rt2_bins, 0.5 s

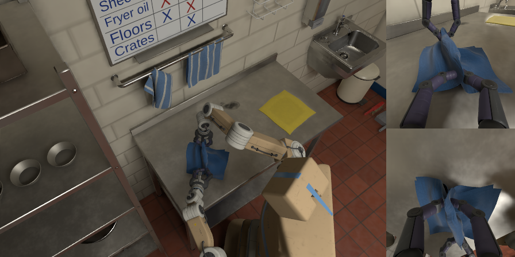R 451 -362 939, 0 -1 -100, -100 -1 0, 0, tips 0 -14 144, 0 3 143. L 434 -229 921, 2 -91 -42, -100 -1 0, 0, tips 0 22 145, 0 5 138. Camera 298 440 2299, 14 -55 -83, -98 -20 -3

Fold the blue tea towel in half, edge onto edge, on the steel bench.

0 127 128 127 130 129 128 0 128 63 139 128 209 147 128 128 128 128 128 128 255 128 128 128 128 128 128
